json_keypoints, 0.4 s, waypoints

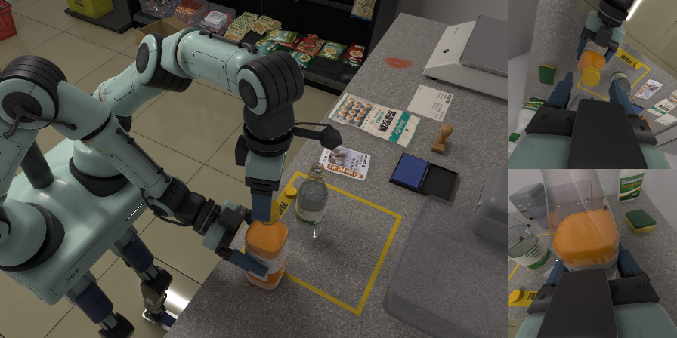R 484 87 93, 94 14 -31, 14 -99 -1, 77. L 475 85 268, -1 1 -100, -33 94 1, 69. Camera 668 -279 793, -34 57 -75, 86 51 0
{"right": {"points": [371.1, 70.5, 130.5, 477.3, 134.6, 93.8, 490.8, 38.9, 93.1]}, "left": {"points": [475.4, 84.0, 387.7, 460.0, 126.9, 268.1, 489.5, 42.7, 267.4]}}

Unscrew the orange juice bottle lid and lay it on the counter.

{"right": {"points": [370.4, 70.2, 129.8, 477.3, 130.4, 93.3, 489.7, 42.6, 92.6]}, "left": {"points": [474.9, 84.2, 381.8, 460.6, 128.0, 261.8, 489.1, 40.2, 261.8]}}
